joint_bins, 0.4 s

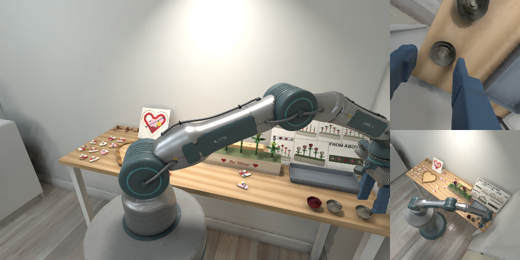R joints 66 63 51 0 66 12, 337 -676 65, 0 0 -100, 98 21 0, 57. Torso joints 156. Base. Camera -375 -263 600, 87 26 -41, 27 -96 -2

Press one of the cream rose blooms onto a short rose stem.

127 133 135 128 116 129 161 128 128 128 128
